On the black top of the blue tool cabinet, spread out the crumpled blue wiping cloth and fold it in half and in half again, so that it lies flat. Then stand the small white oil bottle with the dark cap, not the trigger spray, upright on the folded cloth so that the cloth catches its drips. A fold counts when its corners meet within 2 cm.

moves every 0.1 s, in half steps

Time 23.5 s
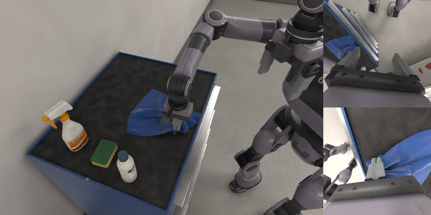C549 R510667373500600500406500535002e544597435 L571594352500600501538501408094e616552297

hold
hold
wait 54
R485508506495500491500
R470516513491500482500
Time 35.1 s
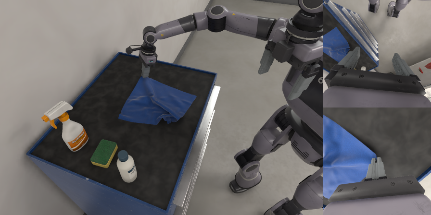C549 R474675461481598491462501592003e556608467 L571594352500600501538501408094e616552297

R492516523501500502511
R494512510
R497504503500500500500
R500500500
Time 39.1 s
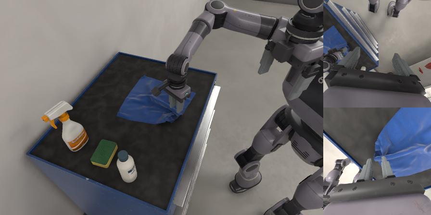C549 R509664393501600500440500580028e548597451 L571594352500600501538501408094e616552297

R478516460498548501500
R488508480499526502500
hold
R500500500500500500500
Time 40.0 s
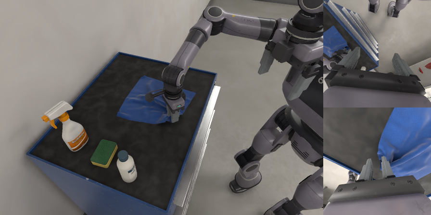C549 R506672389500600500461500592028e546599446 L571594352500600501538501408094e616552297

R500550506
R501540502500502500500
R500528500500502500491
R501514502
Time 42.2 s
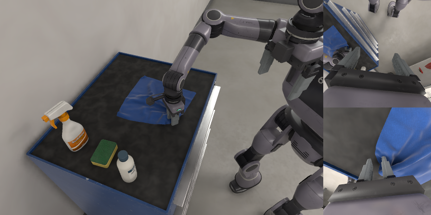C549 R506677389500600500462500592028e546602446 L571594352500600501538501408094e616552297

R501518498
R500522500499500498491
R501514502
R501510502500500500482
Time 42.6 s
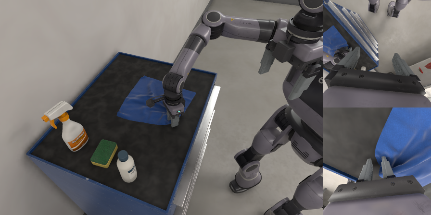C549 R506679389500600499462500592028e546603446 L571594352500600501538501408094e616552297

R497510505
R498510509499500498473
R498510509499500498500
R497510511
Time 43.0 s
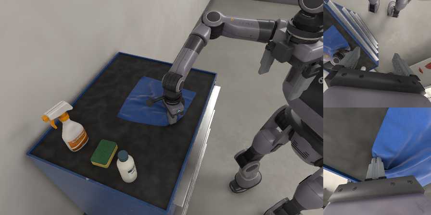C549 R506679390500600499461500592002e546603446 L571594352500600501538501408094e616552297

R497510511
R497508511
hold
hold
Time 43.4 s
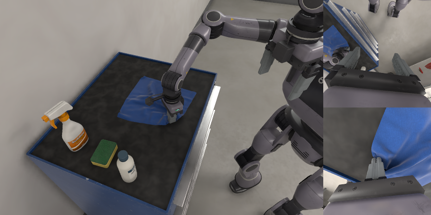C549 R505679391500600499462501592002e546603447 L571594352500600501538501408094e616552297

hold
R502484493
R507464479
R512462449
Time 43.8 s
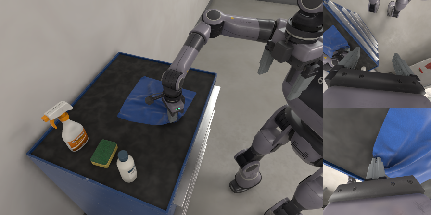C549 R506674388500600499462501592002e546602446 L571594352500600501538501408094e616552297

R517476429e490482449
R517488427
R513496442
R510502468
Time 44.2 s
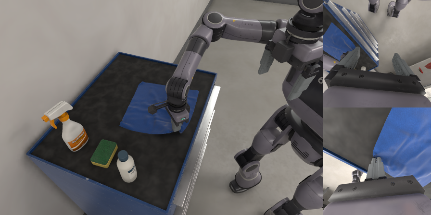C549 R509672375500600500462500592002e544599436 L571594352500600501538501408094e616552297

R503502489
hold
hold
R495510497
R489522497
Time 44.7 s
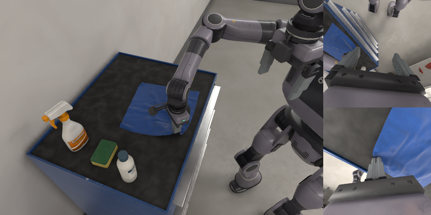C549 R509673374500600500462500592002e544600434 L571594352500600501538501408094e616552297

R487526498
R489522497500500500514
R493514498
hold
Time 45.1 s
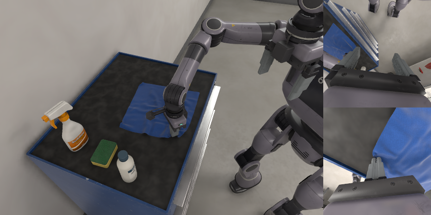C549 R507677373501600500462501592002e544603432 L571594352500600501538501408094e616552297

hold
hold
hold
hold
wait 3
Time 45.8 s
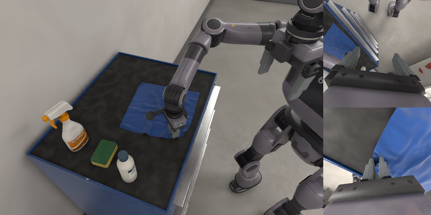C549 R507678373500600500462501592016e544603432 L571594352500600501538501408094e616552297

R500472500
R494446500500504500510
R478442502500520500500
R456456506500540500500
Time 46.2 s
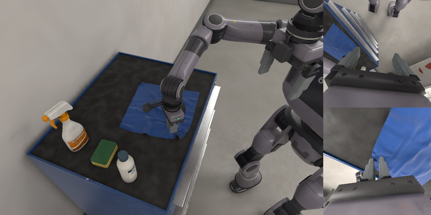C549 R504668374500600499471501596016e544599432 L571594352500600501538501408094e616552297

R432476509502562499500
R415490509502576499500
R424498509500568500500
R443500506501552502500
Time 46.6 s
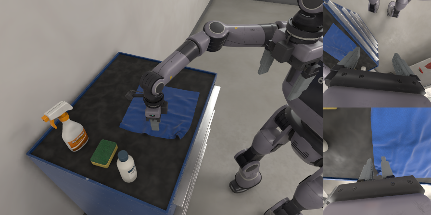C549 R488665376501600499519500598026e543601423 L571594352500600501538501408094e616552297

R470500504501530502500
R490500501
hold
hold
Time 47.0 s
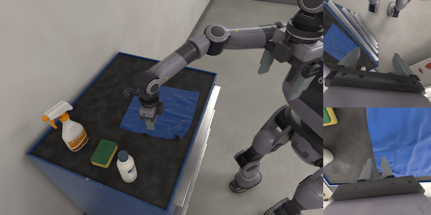C549 R486666376500600500527500596026e544602419 L571594352500600501538501408094e616552297

R506526490
R512550482
R512558484
R506550492
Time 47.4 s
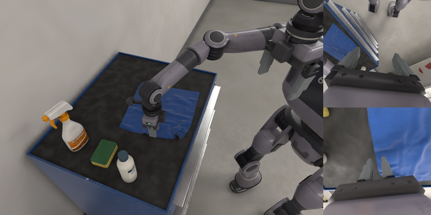C549 R488675373500600500527500596026e544606417 L571594352500600501538501408094e616552297

R502540499
R501528502500500500492
R500514500
R501506502500500500484
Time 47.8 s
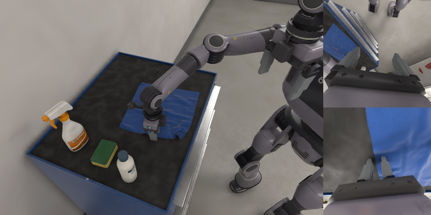C549 R488679373500600500527500596026e544610416 L571594352500600501538501408094e616552297

R502506506
R503506510500500500475
R503506510
R503506512
